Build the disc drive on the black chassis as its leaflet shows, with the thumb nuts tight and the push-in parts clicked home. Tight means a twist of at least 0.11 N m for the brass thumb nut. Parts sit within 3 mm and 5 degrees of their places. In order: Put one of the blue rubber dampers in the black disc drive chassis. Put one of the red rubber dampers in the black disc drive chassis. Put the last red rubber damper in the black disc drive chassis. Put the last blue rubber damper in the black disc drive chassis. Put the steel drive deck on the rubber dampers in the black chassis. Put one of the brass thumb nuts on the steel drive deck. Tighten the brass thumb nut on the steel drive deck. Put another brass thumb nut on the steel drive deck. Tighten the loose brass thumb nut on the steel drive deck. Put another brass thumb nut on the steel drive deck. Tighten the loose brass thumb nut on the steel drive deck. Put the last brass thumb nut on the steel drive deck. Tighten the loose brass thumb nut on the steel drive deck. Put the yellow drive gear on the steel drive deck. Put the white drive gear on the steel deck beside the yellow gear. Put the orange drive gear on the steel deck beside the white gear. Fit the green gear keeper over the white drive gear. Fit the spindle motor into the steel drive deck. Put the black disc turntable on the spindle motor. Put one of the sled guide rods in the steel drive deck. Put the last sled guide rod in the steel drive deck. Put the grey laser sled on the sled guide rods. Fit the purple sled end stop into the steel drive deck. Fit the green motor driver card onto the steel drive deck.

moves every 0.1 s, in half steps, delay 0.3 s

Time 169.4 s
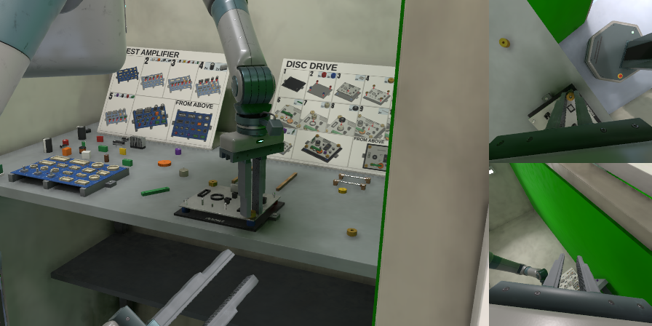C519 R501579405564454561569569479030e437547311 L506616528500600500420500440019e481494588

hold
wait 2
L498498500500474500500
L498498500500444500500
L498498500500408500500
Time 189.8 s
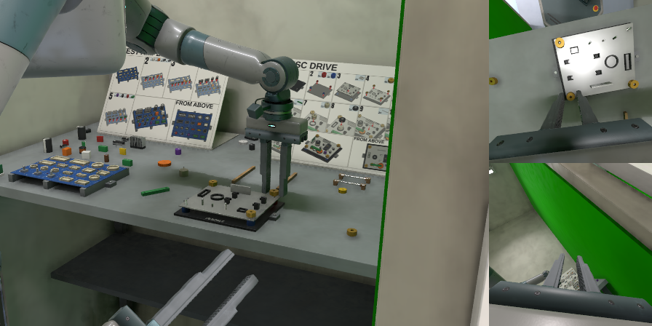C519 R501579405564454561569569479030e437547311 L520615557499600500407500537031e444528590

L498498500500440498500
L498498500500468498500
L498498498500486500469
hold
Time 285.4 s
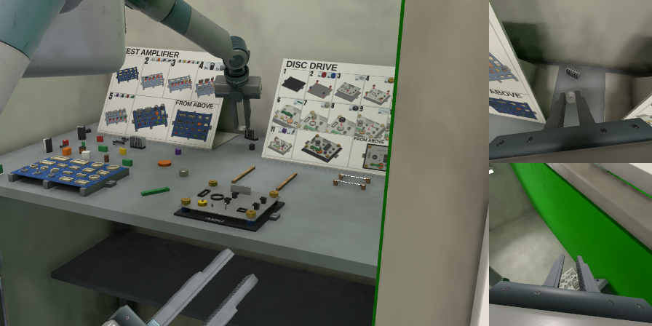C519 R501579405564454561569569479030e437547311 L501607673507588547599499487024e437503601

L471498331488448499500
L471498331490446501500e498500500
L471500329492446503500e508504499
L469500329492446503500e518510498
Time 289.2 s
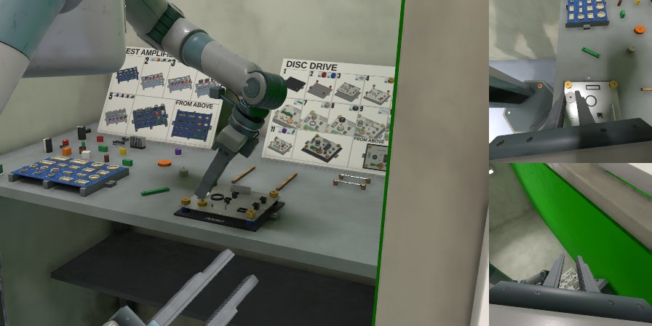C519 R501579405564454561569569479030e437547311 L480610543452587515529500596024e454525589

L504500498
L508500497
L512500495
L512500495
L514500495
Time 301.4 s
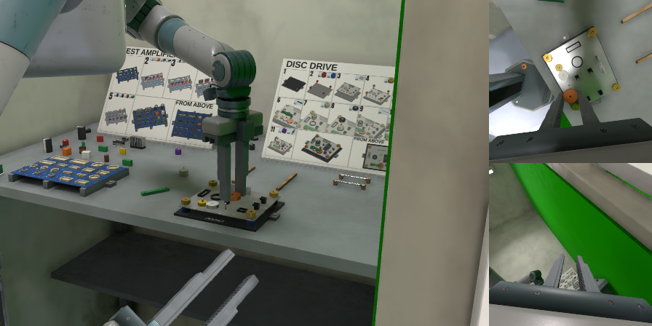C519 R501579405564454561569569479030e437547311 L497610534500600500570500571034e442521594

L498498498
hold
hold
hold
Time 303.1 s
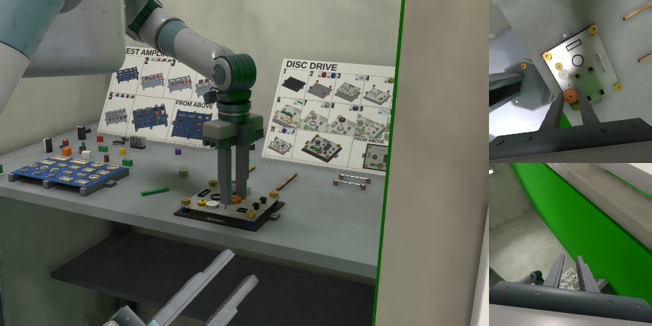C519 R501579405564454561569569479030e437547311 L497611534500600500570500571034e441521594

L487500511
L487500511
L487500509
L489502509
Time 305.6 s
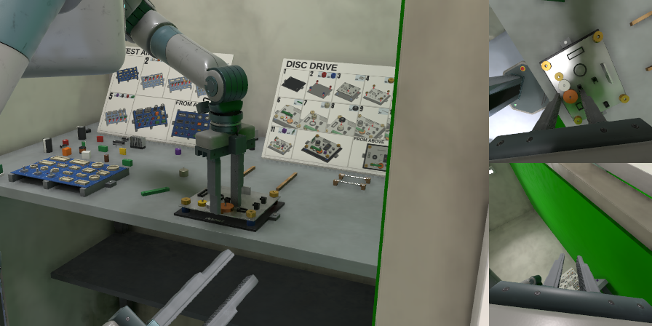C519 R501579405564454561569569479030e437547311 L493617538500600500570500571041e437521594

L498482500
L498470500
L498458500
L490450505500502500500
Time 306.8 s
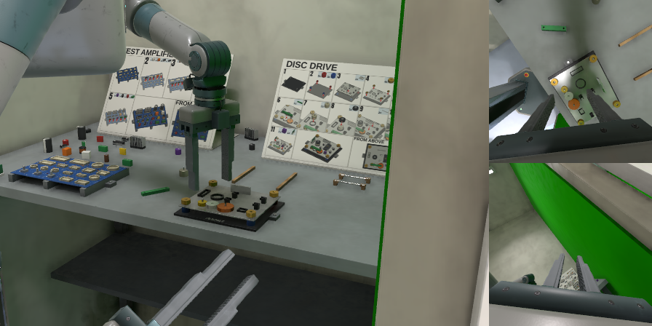C519 R501579405564454561569569479030e437547311 L482606547500600501574500567081e426510600

L385500598500518500500
L398506587500516500500
L415512573500512500500
L439518551500508500500
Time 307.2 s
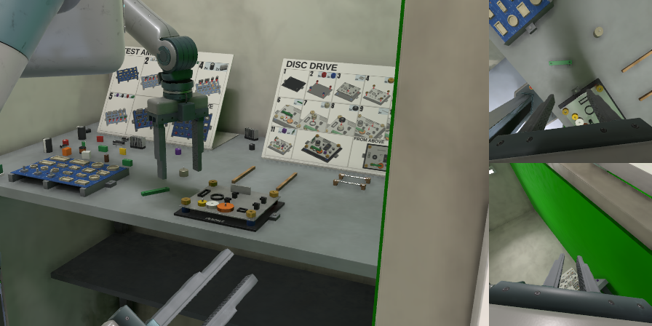C519 R501579405564454561570569479030e437547311 L461606565500600500581500558081e403490602

L461522533
L480520516
L493516507
hold
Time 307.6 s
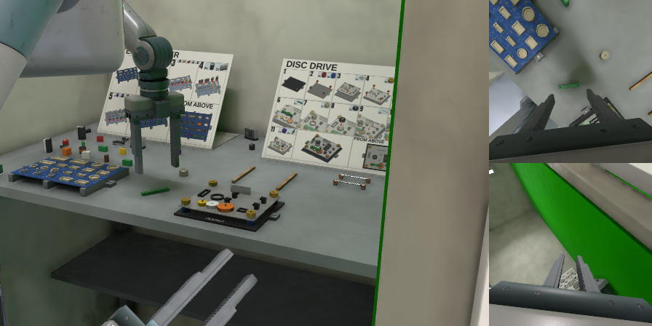C519 R501579405564454561570569479030e437547311 L450608575500600500585500553081e396481601

hold
hold
hold
hold
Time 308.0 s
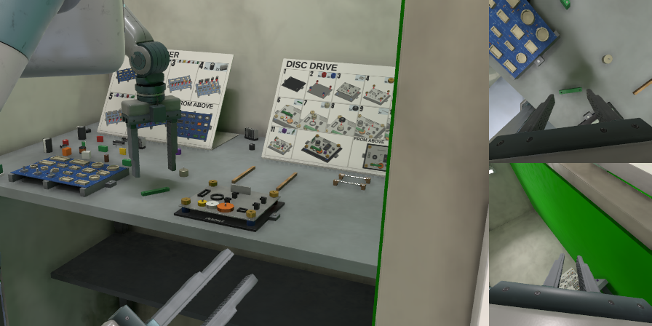C519 R501579405564454561569569479030e437547311 L449610576500600500585500553081e396482601

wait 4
L500498498500502500500
hold
L500502498
L500508498
L500524496
L500540496
L502554496
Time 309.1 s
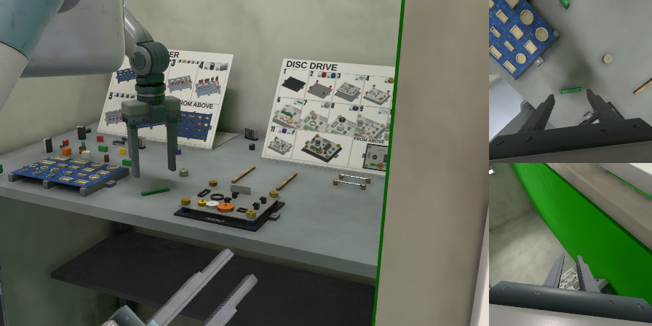C519 R501579405564454561569569479030e437547311 L449611576500600500585500553081e396482601

L502556496
L500546498
L500530498
L500516498
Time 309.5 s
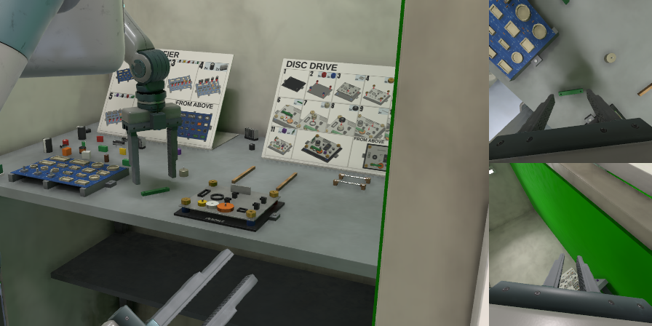C519 R501579405564454561569569479030e437547311 L449617576500600500585500553081e399488601

hold
hold
hold
L500498500500500500460
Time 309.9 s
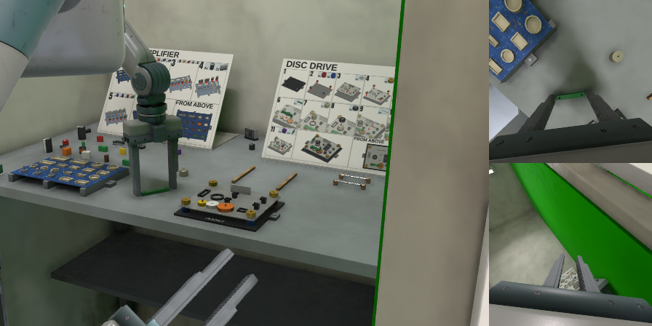C519 R501579405564454561569569479030e437547311 L450622576500600500585500553081e400491601

L500498500500500500460
L500498500500500500460
L500498498500500500490
L500498498500500500490
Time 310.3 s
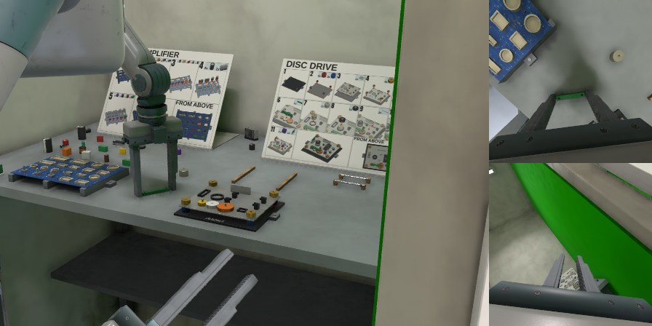C519 R501579405564454561569569479030e437547311 L450623576500600500585500553069e400491601

L500498498500500500490
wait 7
L500498498
hold
hold
L500488498
L500478498
L500462498
L503450494500502500500
L509440487500508500500
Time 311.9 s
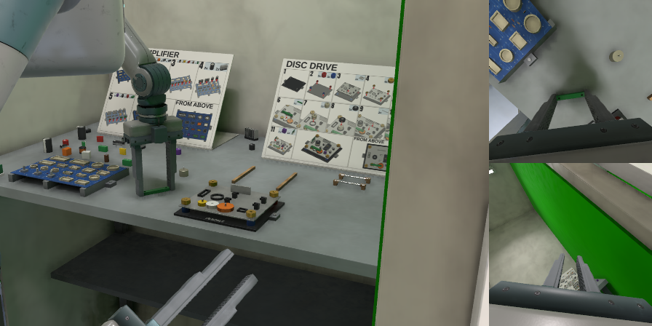C519 R501579405564454561569569479030e437547311 L450621576500600500585500553069e400490601

L520438476502516500500
L540444453500534500500
L560454431500550500500
L582470409500568502500e564556508
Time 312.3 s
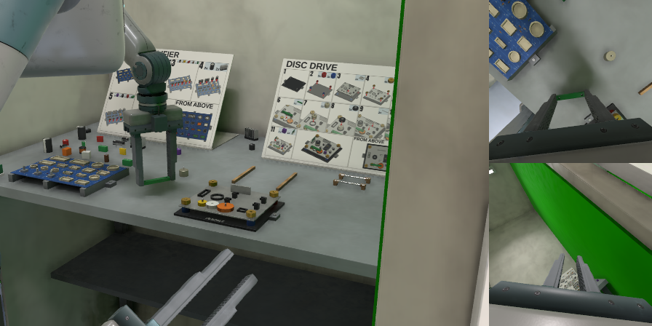C519 R501579405564454561569569479030e437547311 L451613574500600500587500550069e398485601

L596484392500578502500
L607494385502586500500
L609498381502588500500
L602502387500584500500
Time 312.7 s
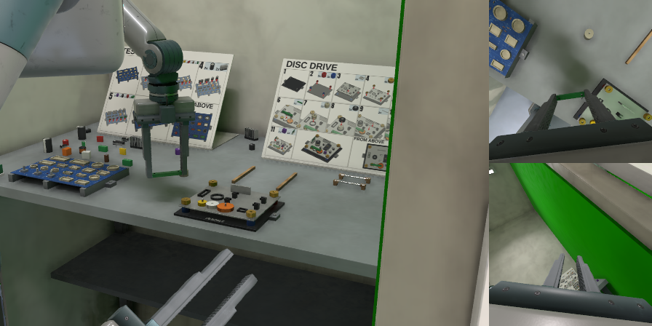C519 R501579405564454561570569479030e437547311 L460608564500600500597500526069e401489602

L591506400500574500500
L569510422500558500500
L547512444500540500500
L527512466500524498500
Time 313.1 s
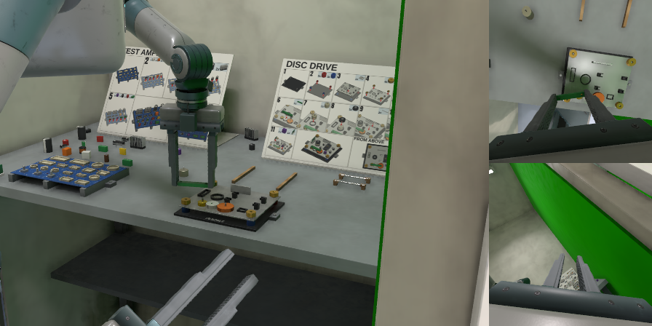C519 R501579405564454561569569479030e437547311 L478608545499600500597501475069e424507600

L512510483
hold
hold
hold
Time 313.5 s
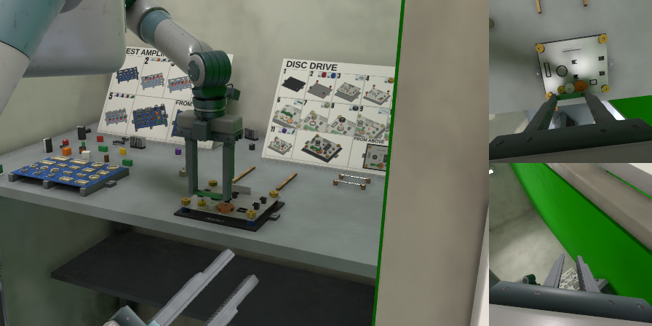C519 R501579405564454561569569479030e437547311 L485610538500600501591501458069e433513598

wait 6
L500500500
L502500504500500502500
L505500509
L507500513
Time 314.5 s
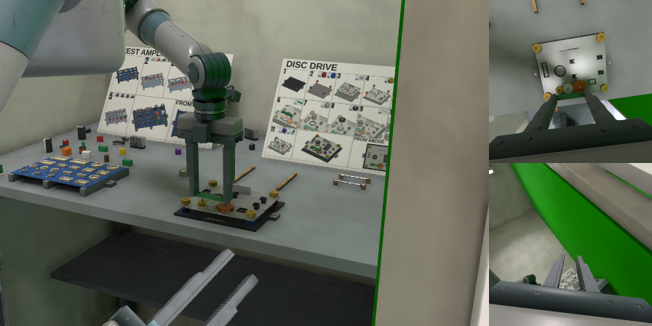C519 R501579405564454561569569479030e437547311 L485611538500600500590500457069e433514598

L505500512
L503502512
L501504508
L502506504
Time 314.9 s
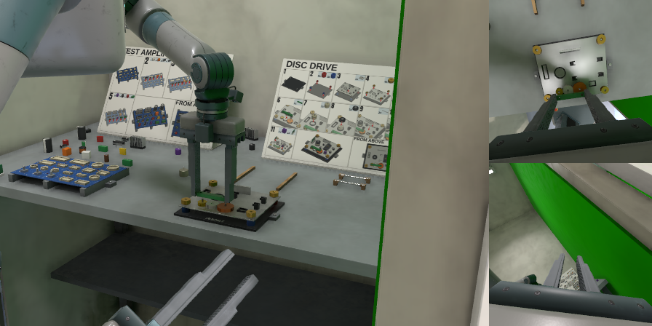C519 R501579405564454561569569479030e437547311 L486611539499600500590501457069e434513598

L500508502
L500510500
L498512500
L498514498
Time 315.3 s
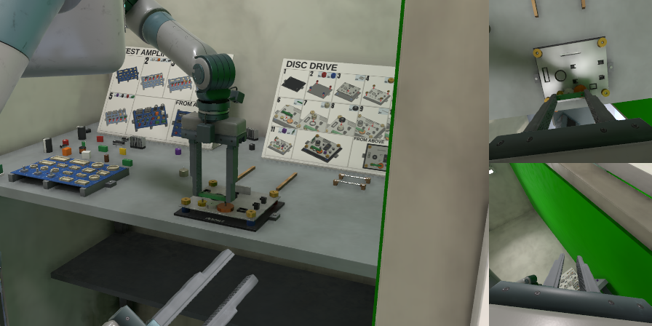C519 R501579405564454561569569479030e437547311 L486612541499600500590501457069e433513598

L498514498
L498514498
L498512498
L498510498
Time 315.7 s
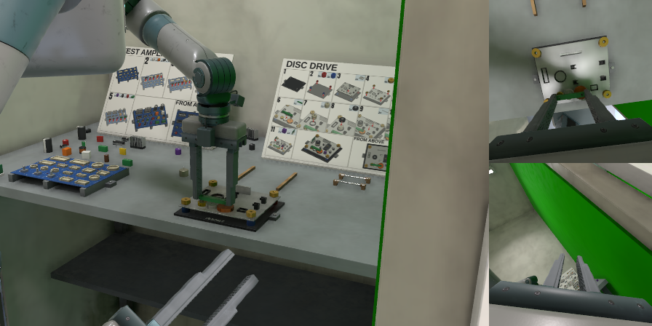C519 R501579405564454561569569479030e437547311 L486614541499600500590501457069e433514598

hold
hold
L500498498
hold
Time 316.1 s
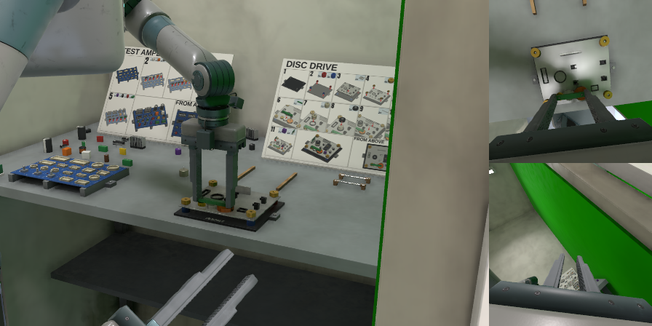C519 R501579405564454561569569479030e437547311 L486615541500600500590500457069e433514598

hold
hold
hold
hold
L500498498500500500514
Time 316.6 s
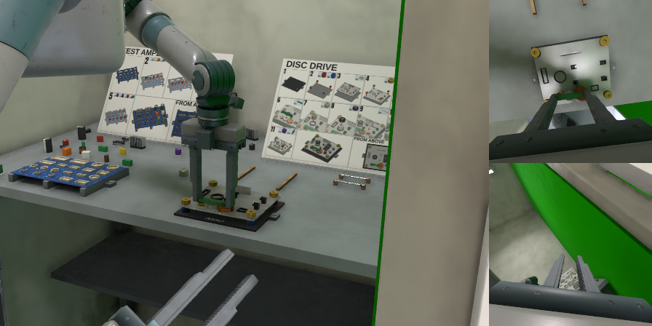C519 R501579405564454561569569479030e437547311 L486615541500600500590501457069e433514598

L500498498500500500506
hold
hold
L498496500
L498490500
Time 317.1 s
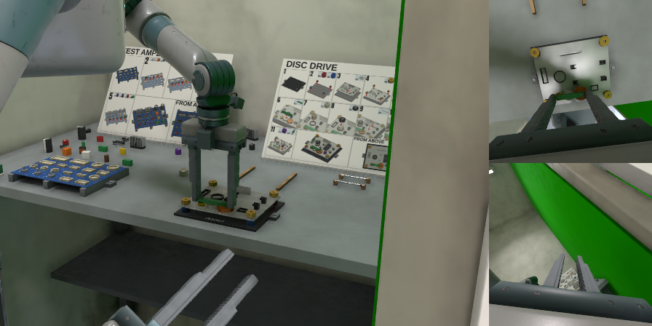C519 R501579405564454561569569479030e437547311 L486615541500600500590500457075e433514598

L498478500
L498466500
L495456506
L490454519
L482456543500500500460
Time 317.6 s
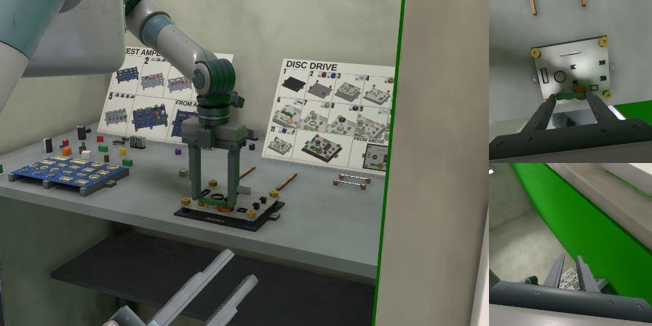C519 R501579405564454561569569479030e437547311 L486614541500600500590501457075e433514598

L474466572500502500500
L465476599
L457486623
L452492638500502500500
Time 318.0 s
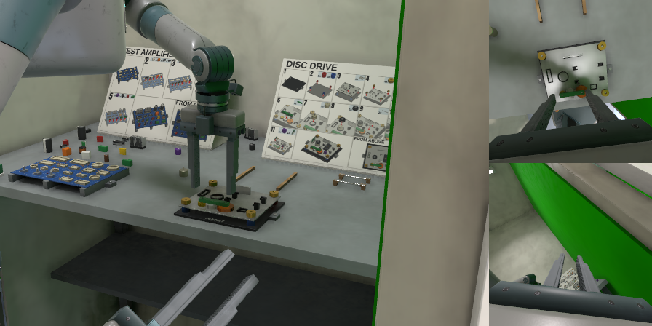C519 R501579405564454561569569479030e437547311 L485606545500600500590500457055e428507600

L449496644
L449498648500504500500
L449498648
L449498646500504498500
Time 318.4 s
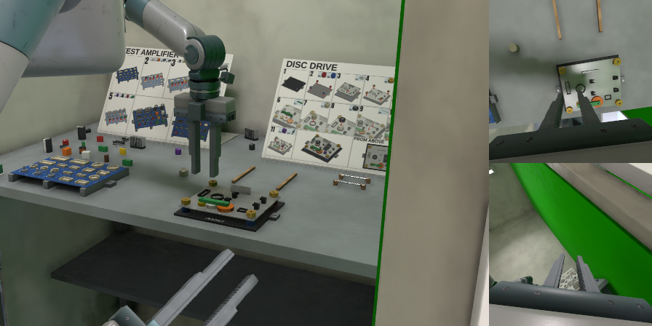C519 R501579405564454561569569479030e437547311 L480604561499600500590501456035e417498603

L451500644
L454504632
L462510613502502500500
L470514586502502500500
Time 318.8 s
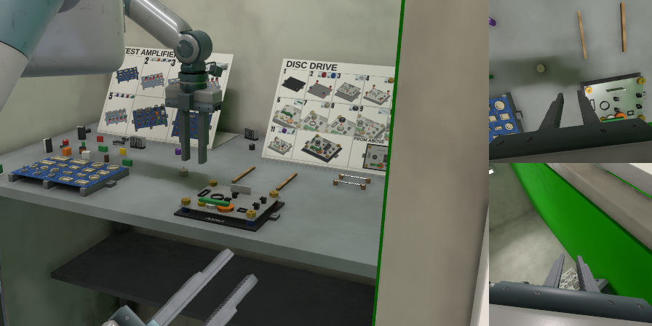C519 R501579405564454561569569479030e437547311 L471604587500600499589500454035e403486602

L481518557
L487518531
L495516514
L498510504
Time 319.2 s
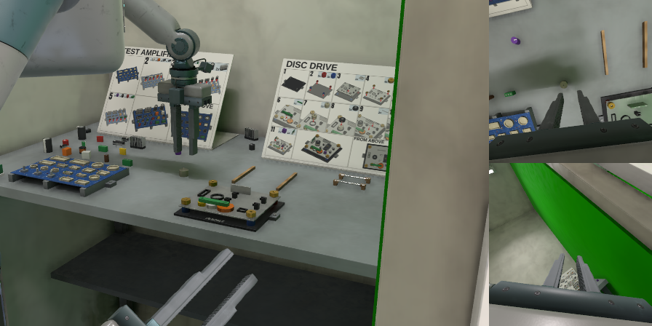C519 R501579405564454561569569479030e437547311 L465606603500600499588500453035e401484602

hold
hold
hold
hold
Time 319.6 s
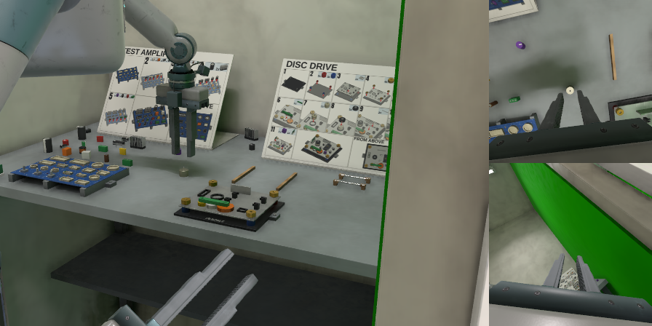C519 R501579405564454561569569479030e437547311 L464609607500600500588500453035e401485602

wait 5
L500502498
L500508498
L498524498
L498540500
L496552500
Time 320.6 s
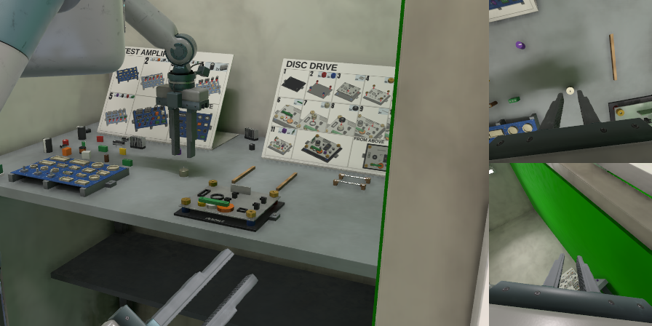C519 R501579405564454561569569479030e437547311 L464609607500600500588500453035e401485602

L498556500
L498546498
L500530498
L498514498
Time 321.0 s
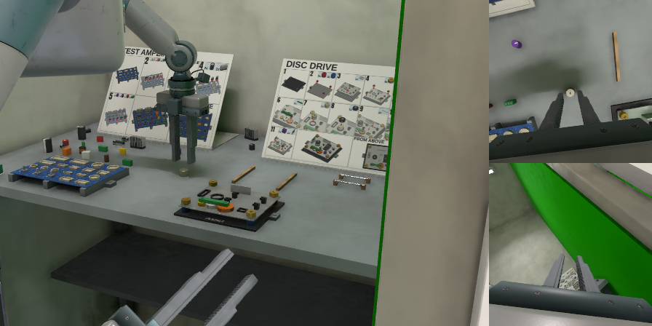C519 R501579405564454561569569479030e437547311 L464615607500600500588500453035e403488602

hold
hold
L500498498
L500498498500502498465
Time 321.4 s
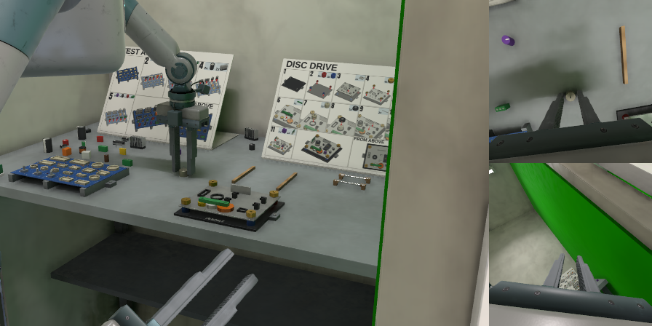C519 R501579405564454561569569479030e437547311 L463621607500600500588500453035e406492602

hold
hold
L498498498500500500500
hold
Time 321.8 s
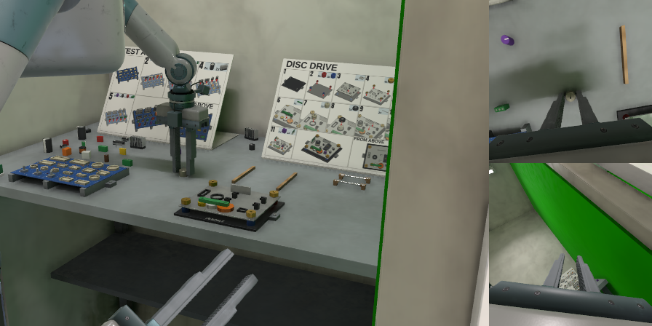C519 R501579405564454561569569479030e437547311 L463621607500600500588500453023e406491602

hold
L500490498
L500480498
L500466498
L500454496
L503448488500502500500
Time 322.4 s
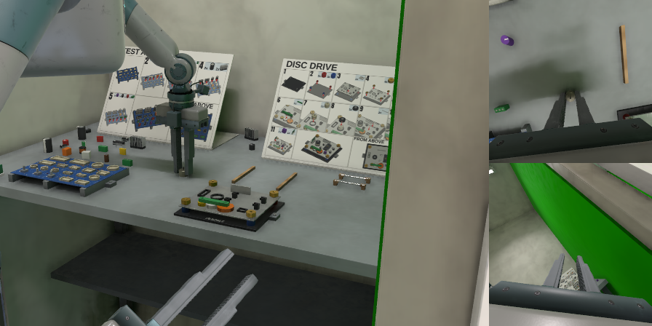C519 R501579405564454561569569479030e437547311 L463621607500600500588500453023e405491602

L508444477500506500500
L516450451500512500500
L527460424500520500500
L535474395500528500500
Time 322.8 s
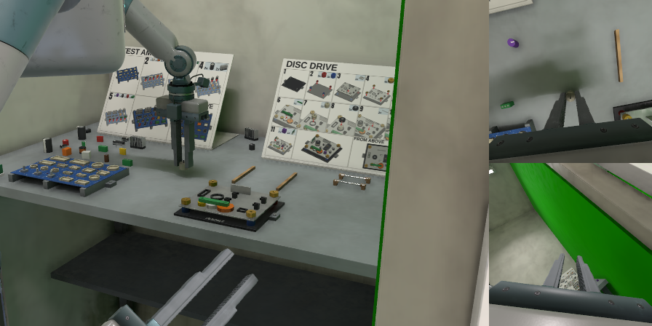C519 R501579405564454561569569479030e437547311 L464614607500600500588500452023e402487602

L543486373500532502500e536522505
L549494358500536502500
L553498352500538500500
L552498350500540500500
